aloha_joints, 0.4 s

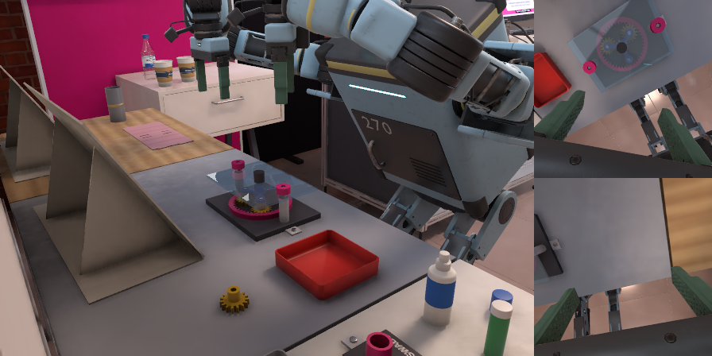R joints 139 52 -76 109 110 -112 62, 450 -261 200, 0 0 -100, 0 -100 0, 110. L joints 140 15 -70 92 109 -113 42, 444 36 241, 0 0 -100, -67 -74 0, 88. Torso joints 330. Base. Camera 912 724 413, -48 -79 -38, -84 54 -4
[2.436, 0.261, -1.221, 1.607, 1.907, -1.969, 0.730, 0.80, 2.421, 0.908, -1.322, 1.899, 1.915, -1.950, 1.079, 1.00, 0.330, 0.000, 0.000, 0.000]

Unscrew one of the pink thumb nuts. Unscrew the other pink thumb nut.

[2.399, 0.288, -1.184, 1.592, 1.866, -2.012, -0.183, 0.66, 2.422, 0.908, -1.322, 1.899, 1.916, -1.950, 1.080, 1.00, 0.330, 0.000, 0.000, 0.000]
